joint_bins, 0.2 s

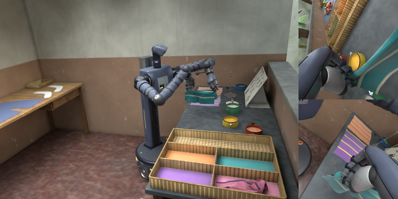R joints 76 13 -48 99 105 -100 -32, 394 30 992, -1 1 -100, -51 86 1, 0, tips 17 36 123, 20 52 124, 5 46 125, -12 47 122, -28 90 109. L joints 110 45 -94 104 83 -58 -2, 587 129 994, 37 20 -91, -50 86 -2, 0, tips 16 -31 123, 20 -44 123, 5 -45 124, -12 -47 121, -28 -90 109. Torso joints 552. Base. Camera 1710 -1389 1630, -75 57 -34, 63 77 -8

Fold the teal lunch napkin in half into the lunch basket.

128 128 128 128 128 128 128 1 128 128 128 128 128 128 128 128 128 128 128 128 128 128 128 128 128 128 128 128 128 128 0 128 128 128 128 128 128 128 128 128 128 128 128 128 128 128 128 128 128 113
